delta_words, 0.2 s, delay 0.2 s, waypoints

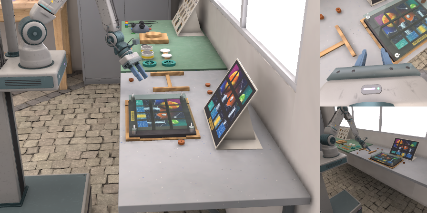R -82 722 1921, 58 73 -36, -43 -10 -90, 42. Base. Camera 822, 0 41 91, 100 0 0

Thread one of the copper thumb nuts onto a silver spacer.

R left 20 away 110 tipnear 5 ccw 27 tipleft 27 B500500499
